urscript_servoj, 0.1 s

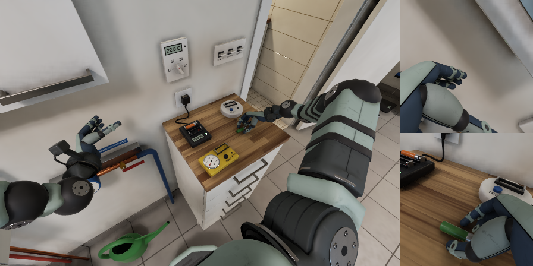R joints 133 61 -28 76 -50 -35 -21, 440 -475 12, 0 61 -79, 100 1 0, 16, tips 13 20 104, 13 60 105, 6 36 62, -9 34 55. L joints 138 19 35 131 -1 63 68, 524 3 242, 52 -85 7, -83 -49 26, 81, tips 13 10 103, 18 -89 104, 3 -89 105, -11 -90 102. Torso joints 704. Camera 119 -44 564, 55 -35 -76, -54 -84 0
servoj([2.3260, 1.0626, -0.4943, 1.3290, -0.8756, -0.6100, -0.3710]) # right
rq_move(205) # right
set_thumb([0.013, 0.020, 0.104]) # right
set_index([0.013, 0.060, 0.105]) # right
set_middle([0.006, 0.036, 0.062]) # right
set_ring([-0.009, 0.034, 0.055]) # right
servoj([2.4071, 0.3305, 0.6180, 2.2793, -0.0152, 1.1008, 1.1847]) # left
rq_move(0) # left
set_thumb([0.013, 0.010, 0.103]) # left
set_index([0.018, -0.089, 0.104]) # left
set_middle([0.003, -0.089, 0.105]) # left
set_ring([-0.011, -0.090, 0.102]) # left
set_torso([0.704])

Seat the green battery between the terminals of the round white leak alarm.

servoj([2.3260, 1.0618, -0.4942, 1.3310, -0.8762, -0.6082, -0.3721]) # right
rq_move(207) # right
set_thumb([0.012, 0.021, 0.104]) # right
set_index([0.013, 0.058, 0.105]) # right
servoj([2.4073, 0.3306, 0.6183, 2.2790, -0.0141, 1.1001, 1.1855]) # left
